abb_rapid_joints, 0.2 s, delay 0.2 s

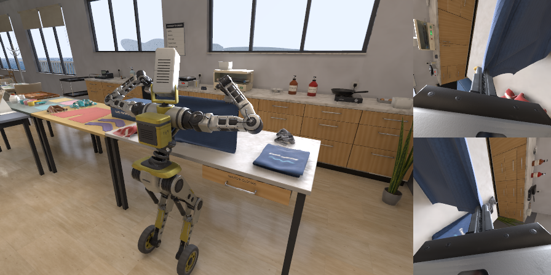R joints 131 87 -74 136 -84 96 -41, 337 -314 1167, 75 0 -66, 66 0 75, 3. L joints 128 87 -70 136 -84 97 -41, 335 316 1168, 75 0 -66, -66 0 -75, 4. Torso joints 351. Base. Camera -881 -804 1448, 81 46 -37, 50 -87 1
T_ROB_R: MoveAbsJ [131.1,86.8,-73.7,135.9,-84.0,96.4,-40.7], vmax, fine, tool0;
T_ROB_R: g_MoveTo 3.2;
T_ROB_L: MoveAbsJ [127.9,87.3,-70.1,136.0,-83.9,96.6,-41.2], vmax, fine, tool0;
T_ROB_L: g_MoveTo 3.7;
Set_torso [350.6];
Set_base [0.0,0.0,0.0];

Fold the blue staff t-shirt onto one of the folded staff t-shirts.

T_ROB_R: MoveAbsJ [123.4,82.3,-78.9,130.0,-88.6,93.2,-42.3], vmax, fine, tool0;
T_ROB_R: g_MoveTo 1.4;
T_ROB_L: MoveAbsJ [120.3,82.1,-75.5,130.2,-89.1,93.9,-42.0], vmax, fine, tool0;
T_ROB_L: g_MoveTo 1.5;
Set_base [-0.1,0.0,0.0];
